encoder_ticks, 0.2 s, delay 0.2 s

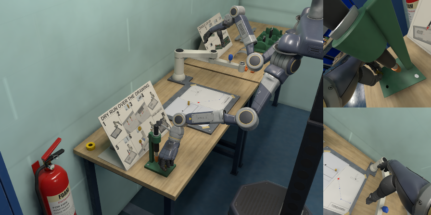R joints -36 60 43 96 -35 -100 -23, 565 -156 368, 0 0 -100, 100 0 0, 96, tips 15 -12 123, 21 106 124, 4 106 125, -13 107 122, -28 104 102. L joints 67 47 -72 50 8 -67 86, 452 605 46, 0 0 -100, 0 -100 0, 5, tips 15 -35 124, 24 -56 126, 6 -56 125, -10 -40 62, -21 -39 56. Torso joints 766. Base. Camera -138 1601 1161, 43 -71 -56, -85 -52 0
1634,2729,2535,3137,1649,916,1792,96,15,-12,123,21,106,124,4,106,125,-13,107,122,-28,104,102,2806,2587,1225,2621,2139,1281,3023,5,15,-35,124,24,-56,126,6,-56,125,-10,-40,62,-21,-39,56,766,0,0,2048

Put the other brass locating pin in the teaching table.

1634,2729,2535,3136,1649,916,1792,96,15,-12,123,21,106,124,4,106,125,-13,107,122,-28,104,102,2829,2599,1237,2685,2145,1224,2997,0,15,-41,123,23,-52,125,6,-53,124,-10,-40,59,-21,-40,53,766,0,0,2048
